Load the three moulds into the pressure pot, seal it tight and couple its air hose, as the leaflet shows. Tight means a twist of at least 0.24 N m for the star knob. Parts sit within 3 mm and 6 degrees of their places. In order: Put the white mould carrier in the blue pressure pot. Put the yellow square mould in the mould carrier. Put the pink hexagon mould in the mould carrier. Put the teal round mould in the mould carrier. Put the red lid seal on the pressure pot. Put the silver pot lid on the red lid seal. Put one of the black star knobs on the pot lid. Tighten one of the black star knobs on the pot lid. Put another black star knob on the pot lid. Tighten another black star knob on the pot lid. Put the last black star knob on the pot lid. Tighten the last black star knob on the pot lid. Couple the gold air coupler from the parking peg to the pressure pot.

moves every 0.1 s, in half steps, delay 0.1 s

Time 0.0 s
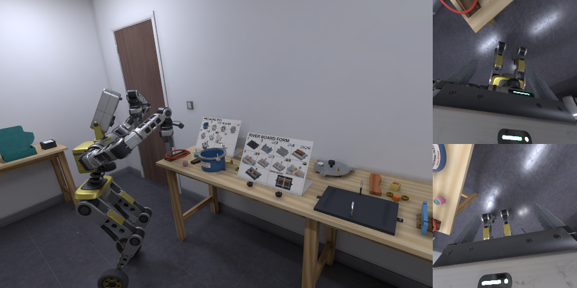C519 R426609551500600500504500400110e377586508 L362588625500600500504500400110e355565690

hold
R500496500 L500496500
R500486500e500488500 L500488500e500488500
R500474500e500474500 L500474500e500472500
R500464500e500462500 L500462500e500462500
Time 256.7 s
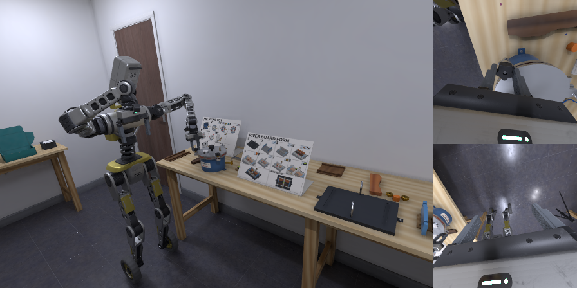C519 R406569486500600500435500424110e341544488 L453642630500600500594500533035e438559696

L499502503500582500500
L500500500500566500500
L500500500500542500500
hold
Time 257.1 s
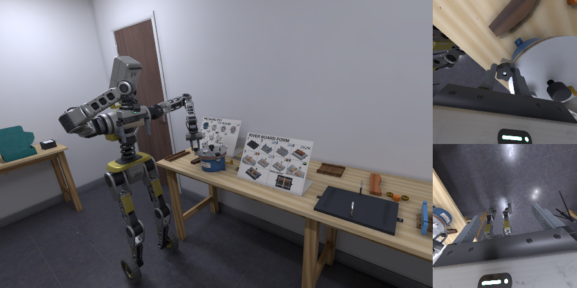C519 R407569486500600500435500424110e341545488 L453642631500600500599500486034e438559696

hold
L500500500500520500500
L500500500500542500500
L500500500500564500500
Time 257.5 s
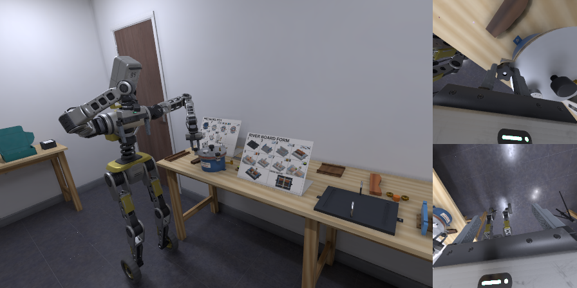C519 R406569486500600500435500424110e341544488 L453642631500600500596500472033e438559696

L498500501500578500500
L500500500500582500500
L499500498500584500500
L497500499500584500490
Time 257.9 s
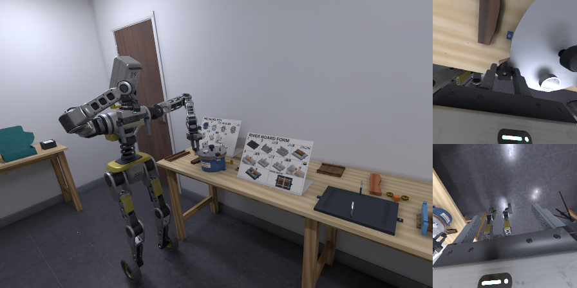C519 R407569487500600500435500424110e341544488 L453642630500600500566500425036e438559695

L498502501500582500490
L498502501500570500490
L498500501500554500490
L498500501500532500490
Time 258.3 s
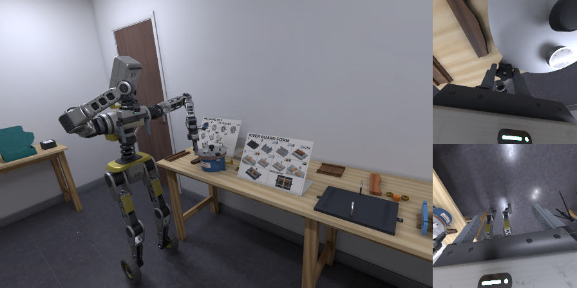C519 R406569486500600500435500424110e341544488 L452642630501600500525500403035e438558695

L499500503500512500490
hold
hold
hold
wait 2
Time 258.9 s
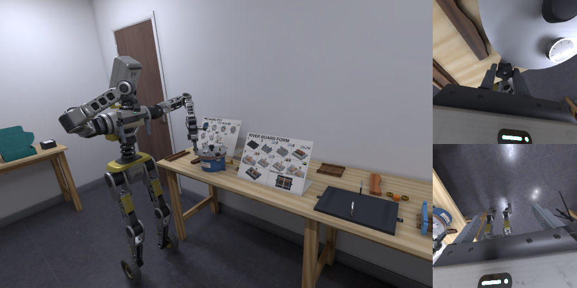C519 R407569486500600500435500424110e341544488 L452642630500600499517499401035e438558695

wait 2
L499500503500510500500
L501500502500518500500
L501500502502522499500
L501500502502524499500
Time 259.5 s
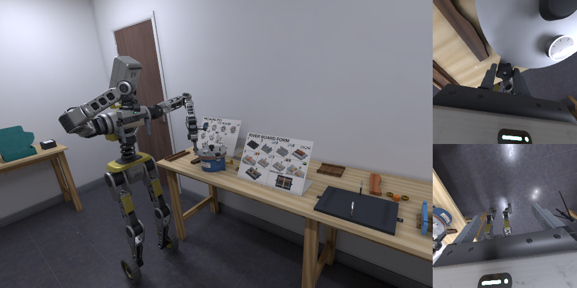C519 R407569486500600500435500424110e341544488 L452642630500600499511499401035e438558695

L498500501500524500500
L498500501501522502500
L499502503501522502500
L501502502500522500500
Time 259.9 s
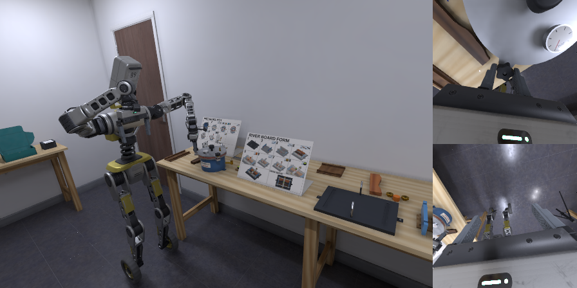C519 R406569486500600500435500424110e341544488 L452642630500600500493500400034e438558695

L500502500500522500500
L498500501500520500500
hold
hold
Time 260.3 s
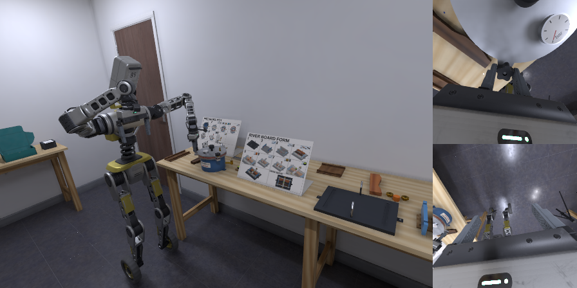C519 R407569486500600500435500424110e341544488 L452642630500600500479500402034e438558695

hold
L500500500500506500500
L500500500500510500500
L500500500500512500500
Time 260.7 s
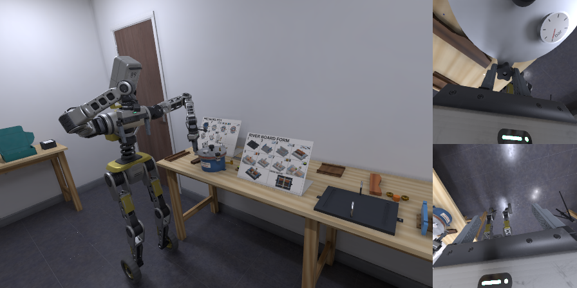C519 R407569486500600500435500424110e341544488 L452642630500600500478500402033e438558695

L500500500500512500500
L500500500500510500500
hold
hold
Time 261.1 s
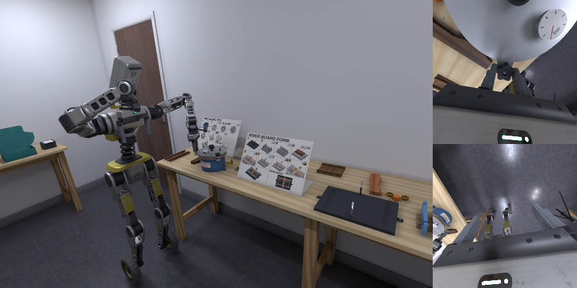C519 R407569486500600500435500424110e341544488 L452642630500600500473500404033e438558695

L500500500500504500521
hold
hold
hold
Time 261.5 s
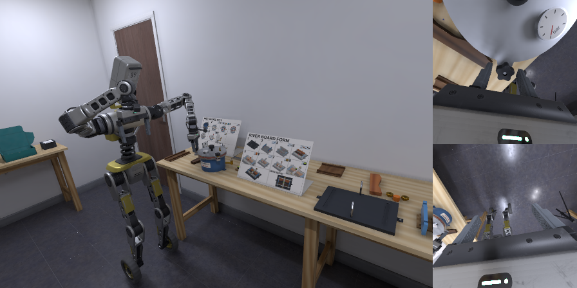C519 R406569487500600500435500424110e341544488 L452642630500600500472500404054e438558695

hold
hold
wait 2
L500482500
L499464503
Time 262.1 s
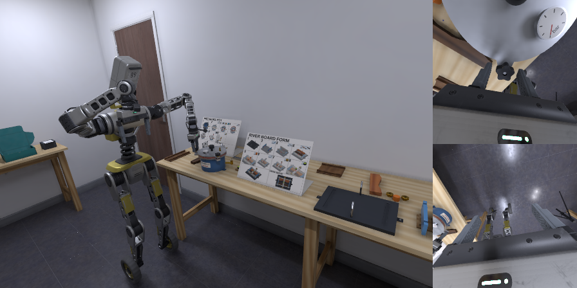C519 R406569486500600500435500424110e341544488 L452642630500600500471500404054e438558695

L499446507500496500500e474462508
L503436514499492498500
L506442531501482497500
L508456546501470497500
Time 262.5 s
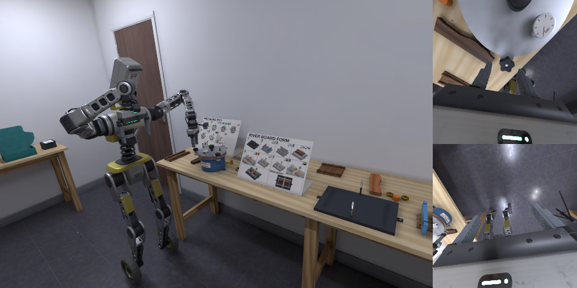C519 R407569486500600500435500424110e342545489 L453629633501600499475500403054e430546697

L506466556501466497500
L509468557500466496500
L508468555500466496500
L508468555500464496500
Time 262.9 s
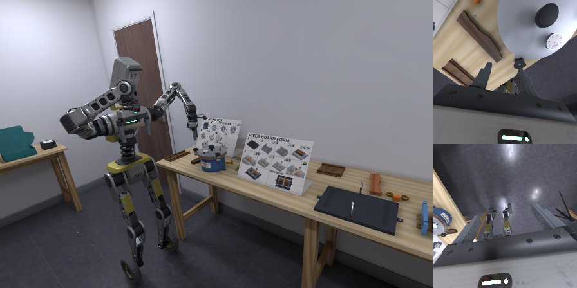C519 R407569487500600500435500424110e342545489 L454622643504600500497500400054e419536699

L509466557503464496500
L510466559503466496500
L511468560501466497500
L516470562500466496500e455498509
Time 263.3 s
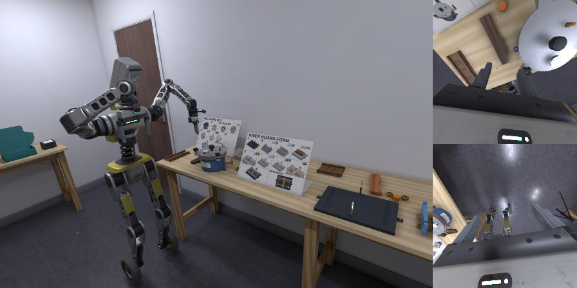C519 R406569486500600500435500424110e342545489 L457614657507600502527500404054e403528700

L521476566503466494500e463520521
L526482570506468494500e474530524
L533488575506468494500
L537490578506468494500
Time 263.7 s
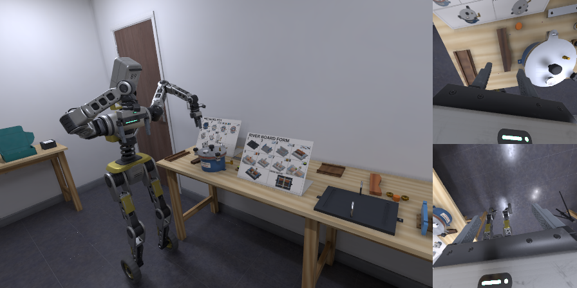C519 R406569487500600500435500424110e342545489 L461609672510599506551500414054e397532703

L538490580506468494500
L538488580508468493500
L539488581508468493500
L538488580505468493500
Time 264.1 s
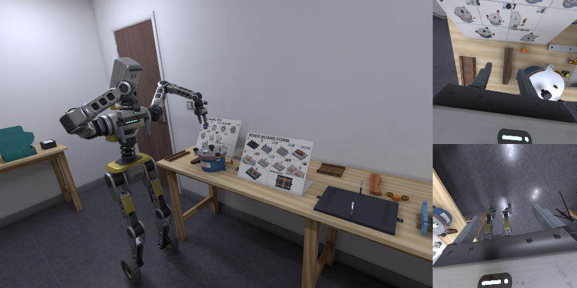C519 R406569487500600500435500424110e342545489 L470607690512598514570501429054e398531703

L533490571505470493500
L527492560506474494500
L521496546505482497500
L515498531503488498500
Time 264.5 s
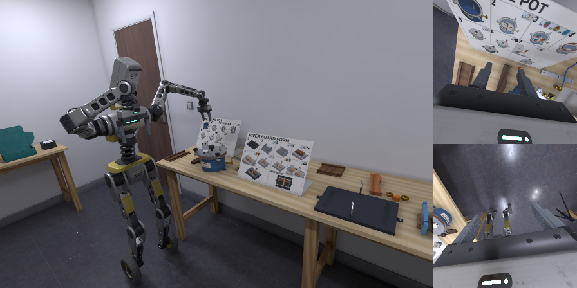C519 R406569487500600500435500424110e342545489 L476605705512597520584500445054e401532702

L507500517501494497500
hold
L500498500
hold
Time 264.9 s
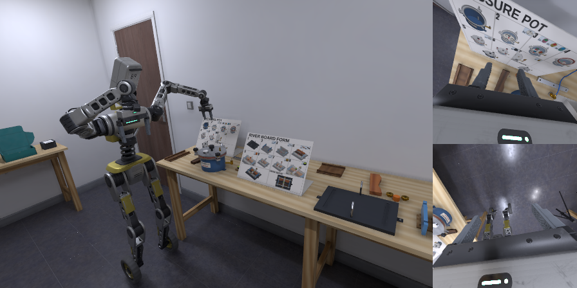C519 R406569487500600500435500424110e342545489 L478605708513597521586500449054e402532703

hold
hold
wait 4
B504500501
B513500502
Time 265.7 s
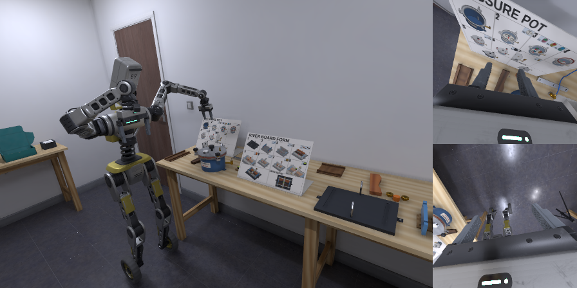C519 R407568486500600500435500424110e342545488 L478605708513597521586500449054e402532702

B525500503
B536500505
B546500507
B554500508
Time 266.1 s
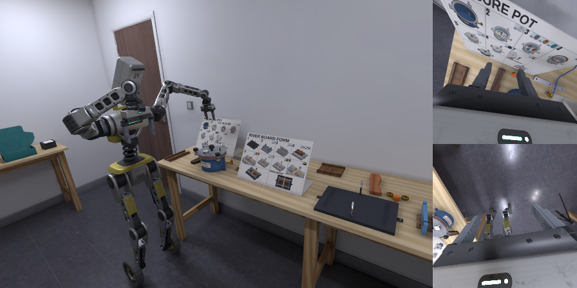C519 R417568479500600500436500423110e355545479 L486605702513597521586499450054e411532694

B559501509
B563501509
B565501509
B564500510
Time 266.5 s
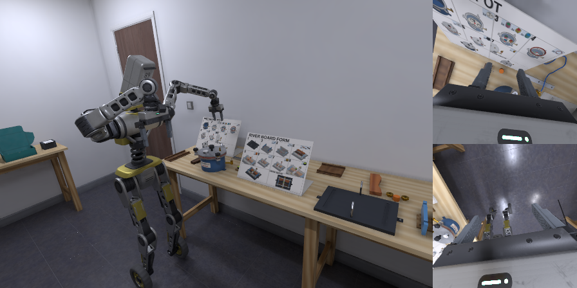C519 R441568465500600500438500422110e380545462 L504605688512597521588499452054e430532678

B561500510
B557500508
B551501507
B542501506
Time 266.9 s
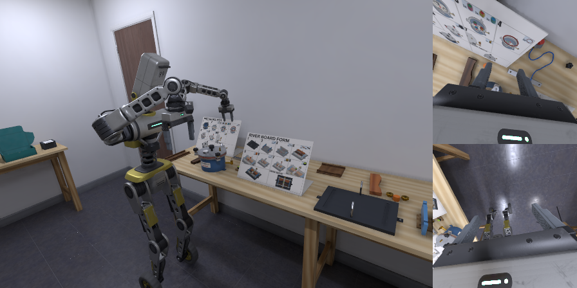C519 R465569450500600500440500420110e403545447 L522605676511597522589500454054e448532664

B531500505
B520500503
B510500502
B507500500
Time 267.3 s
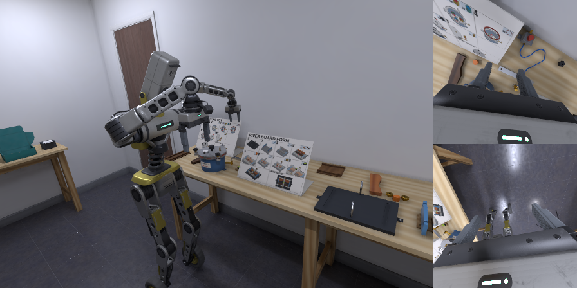C519 R477569444500600500441500419110e412545441 L530605670511597522590500456054e454532659

B513500498
B525500496
B538500494
B548500493
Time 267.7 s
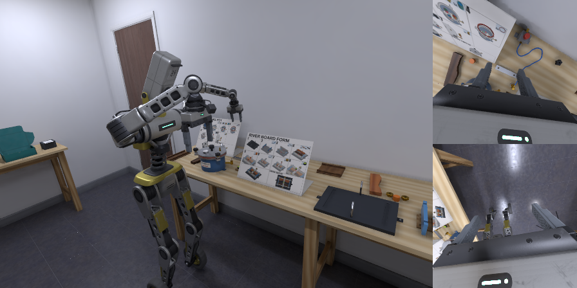C519 R482568439500600500441500420110e419545435 L537605665512597521589499455054e464532653

B555499492
B561499492
B564500491
B565500491
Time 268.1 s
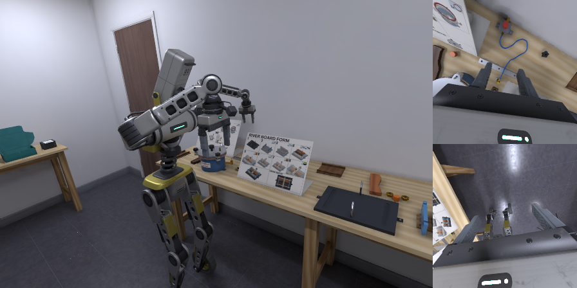C519 R499568422500600500439500421110e437545419 L560605647512597521588499453054e487532636

B563499491
B560499491
B554500492
B547500493
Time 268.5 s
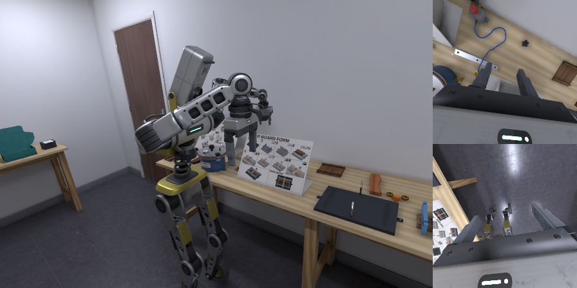C519 R517569403500600500437500423110e454545403 L584605626512597521587500450054e511532618

B537500495
B527500496
B515500498
L497500502500500500500
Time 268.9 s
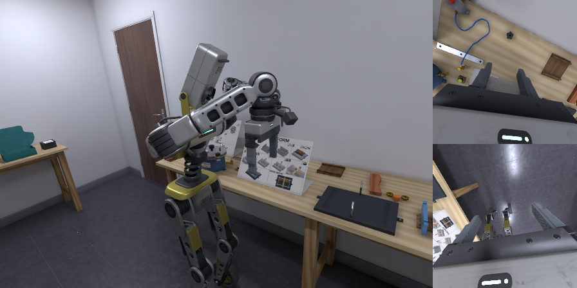C519 R527569393500600500435500424110e463545395 L598605614513597521586500449054e522532609

hold
hold
L502500499
hold
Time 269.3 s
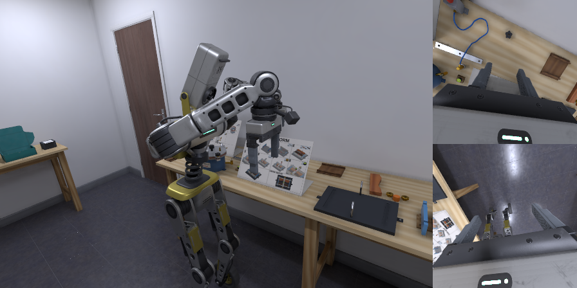C519 R527568393500600500435500424110e463545395 L597605615513597521586500449054e521532609

hold
hold
hold
L504514507500500500503
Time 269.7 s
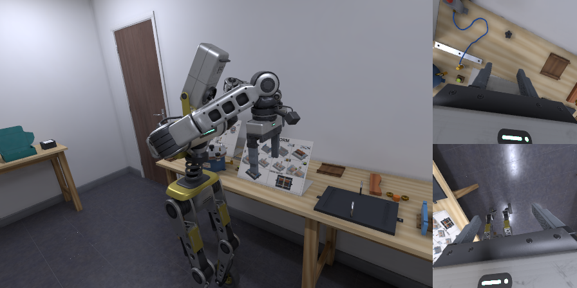C519 R527568393500600500435500424110e463545395 L598605614513597521586500449054e521532609

L511532515
L516554525500498500495
L522568531500496500500
L523576533500496500500
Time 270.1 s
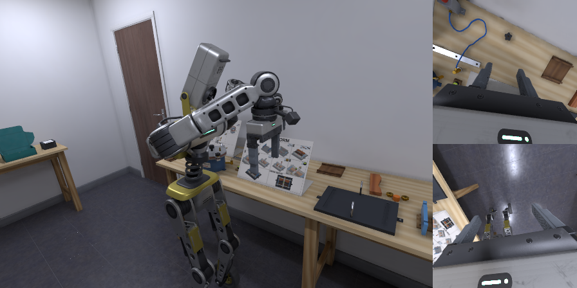C519 R527569393500600500435500424110e463545395 L601616619512597521587500450053e527536610

L523578533
L526578534500498500500
L526576534500496500500
L525574532
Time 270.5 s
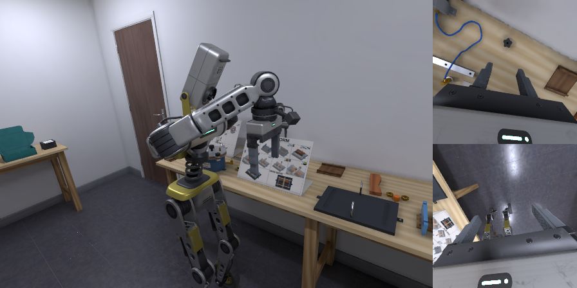C519 R527569393500600500435500424110e463545395 L606633627511597521588500452053e537546611

L523570533502496499500
L522564531
L519556526
L515542519499498498500
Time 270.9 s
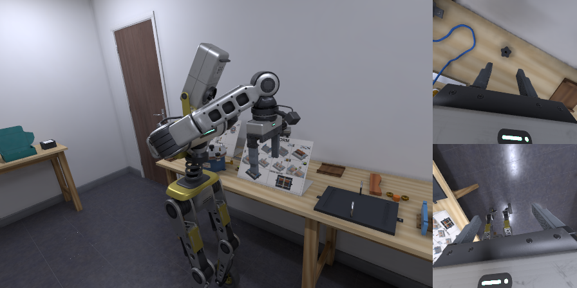C519 R527569393500600500435500424110e463545395 L611647633511597522589500454053e545555610

L510528513
L504514507
hold
hold
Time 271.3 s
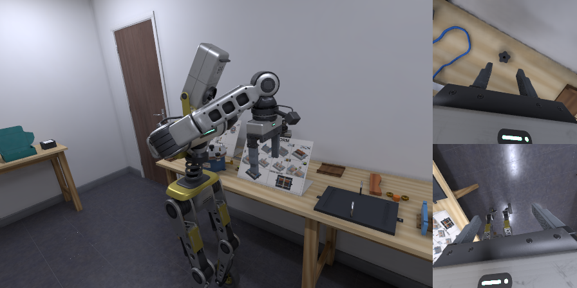C519 R527569393500600500435500424110e463545395 L612651635511597521589499455053e548558609

hold
L500500500
hold
L498500501
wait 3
L501508502501500502494
L502520503
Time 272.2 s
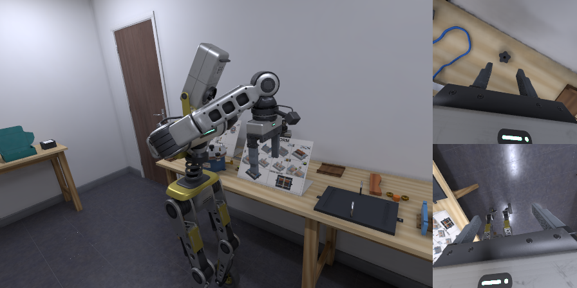C519 R527569393500600500435500424110e463545395 L612651635511597521589500455051e548558609

L502532503500500500500
L504540507
L502544508
L504542507
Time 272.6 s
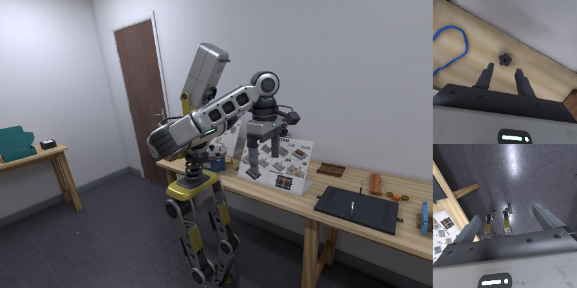C519 R527569393500600500435500424110e463545395 L613660637511597521589500455047e552563607

L503542510
L503542510
L504538507
L503534505
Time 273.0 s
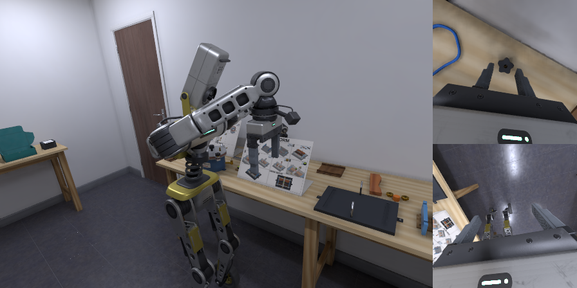C519 R527569393500600500435500424110e463545395 L613668638511597521589500455047e555568605

L503526505
L502518503
L501510502
hold
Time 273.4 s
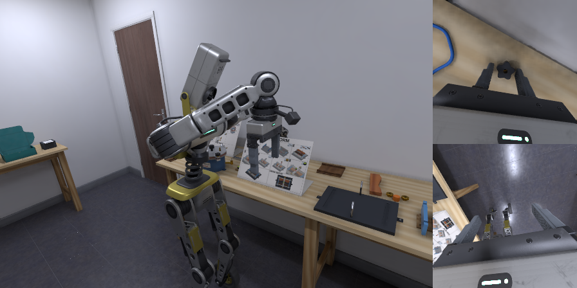C519 R527569393500600500435500424110e463545395 L614673639511597521589500455047e558573602

hold
hold
L500500500500500500460
L500500500500500500460
L500500500500500500460
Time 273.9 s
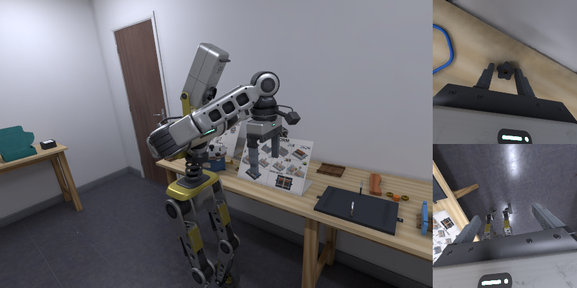C519 R527569393500600500435500424110e463545395 L614673639511597521589500455033e559574602

L500500500500500500490
L500500500500500500490
L500500500500500500490
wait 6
L499484498
L498464497
L494440494
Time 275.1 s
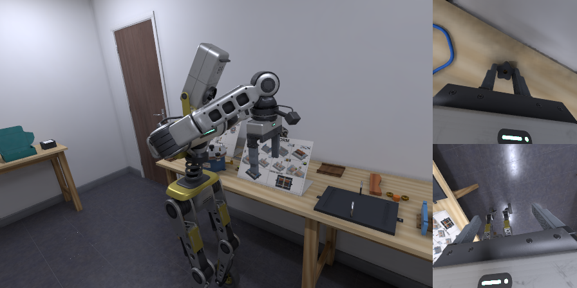C519 R527569393500600500435500424110e463545395 L614671639511597522589500455033e557571603

L490424490
L489416485e452446529
L489418481
L492422473
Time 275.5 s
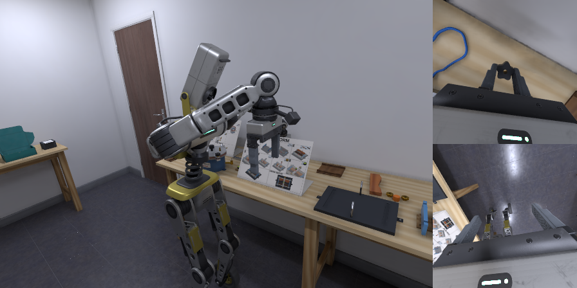C519 R527569393500600500435500424110e463545395 L612654636511597522589500455033e547559609

L491422464
L488426458
L488428458
L491430459
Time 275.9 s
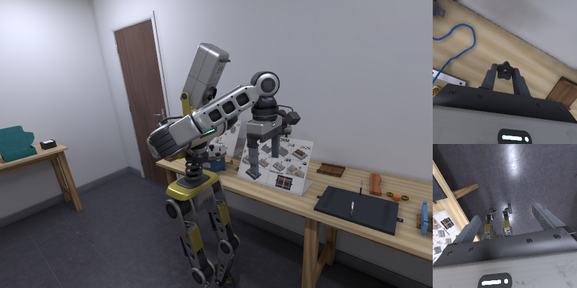C519 R527569393500600500435500424110e463545395 L610637628511597522589500455033e540549611

L492430457
L494432453
L496434452e481480499
L498440448
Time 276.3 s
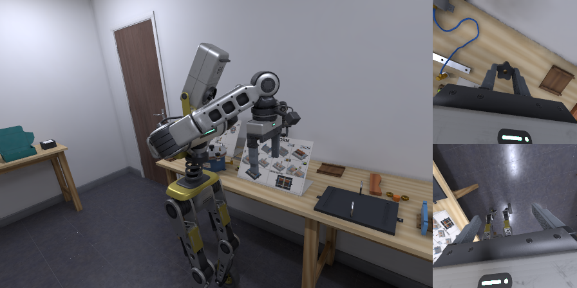C519 R527569393500600500435500424110e463545395 L608624620511597522589500455033e535543610

L502444442
L503448436
L507450434
L507456439
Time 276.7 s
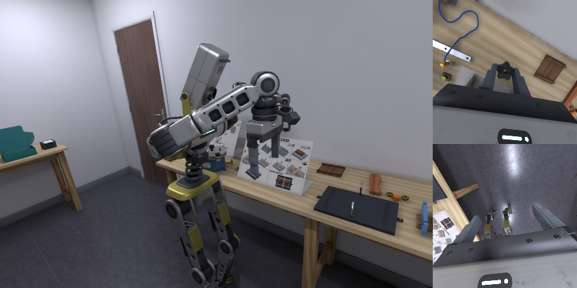C519 R527569393500600500435500424110e463545395 L609610605511597522589500455033e534539609

L506462446
L505472460
L503482473
L502492487
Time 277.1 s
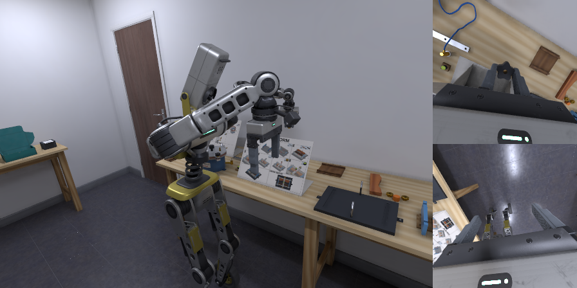C519 R527569393500600500435500424110e463545395 L610602596511597522589500455033e536538608

hold
L500500500
hold
B499500500
B495500500
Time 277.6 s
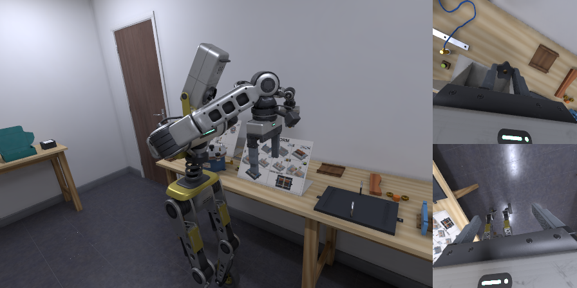C519 R527569393500600500435500424110e463545395 L610601594511597521589500455033e537538607

B487500500
B477500500
B468500500
B460500500
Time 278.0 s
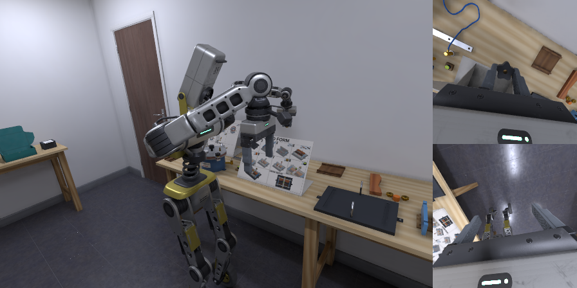C519 R522569397500600500435500424110e459545398 L605601599511597522589500455033e533538611

B453500499
B447500499
B441500499
B437500500
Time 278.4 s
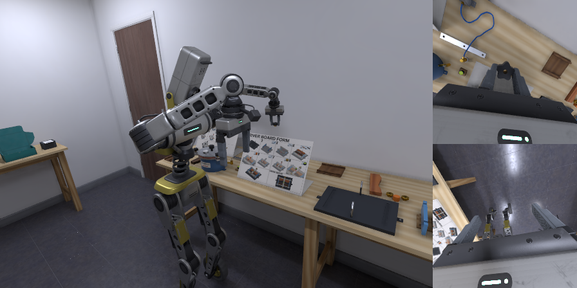C519 R503569413500600500435500424110e438545415 L586601614511597522589500455033e513538628

B434500500
B432500500
B431500499
B432500499
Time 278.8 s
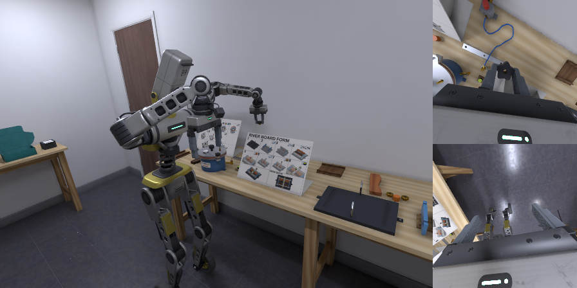C519 R483569430500600500435500424110e421545430 L566601631511597521589500454033e496538642

B434500499
B438500500
B442500500
B448500500
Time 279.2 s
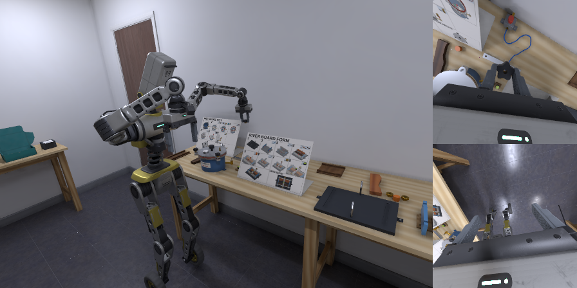C519 R458568450500600500435500424110e394545453 L542601651511597521589500454033e469538665

B454500499
B462500499
B470500500
B479500500
